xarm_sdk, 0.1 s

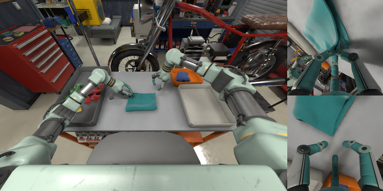R 594 -111 970, 0 21 -98, 100 1 0, 45, tips 0 -30 147, 27 16 147, -26 15 147. L 546 98 934, 1 -67 -74, -1 74 -67, 0, tips 0 8 149, 4 -5 149, -8 -5 148. Base. Head 0 52. Camera 103 0 1488, 61 0 -79, 0 -100 0
right.set_servo_cartesian([594.3, -110.8, 970.4, 179.9, -11.9, 90.7])
right.set_gripper_position(270)
right.move_thumb(0.0, -30.4, 146.5)
right.move_index(26.7, 15.6, 146.6)
right.move_middle(-26.4, 15.3, 146.9)
left.set_servo_cartesian([546.5, 98.0, 934.4, -137.7, 0.0, -179.4])
left.set_gripper_position(0)
left.move_thumb(0.0, 8.0, 148.7)
left.move_index(4.1, -5.1, 148.8)
left.move_middle(-7.5, -4.7, 148.4)
base.move(0.0, 0.0, 0.0)
head.move(0.0, 52.0)

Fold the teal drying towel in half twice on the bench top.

right.set_servo_cartesian([594.0, -110.9, 970.3, 179.9, -11.9, 90.7])
right.move_thumb(0.0, -30.8, 146.1)
right.move_index(26.8, 15.7, 146.5)
right.move_middle(-26.6, 15.0, 147.1)
left.set_servo_cartesian([543.7, 110.3, 938.9, -137.7, 0.0, -179.4])
left.set_gripper_position(81)
left.move_thumb(0.0, -10.5, 138.7)
left.move_index(-15.9, 8.9, 134.1)
left.move_middle(13.7, 8.2, 134.5)
head.move(-0.1, 52.0)
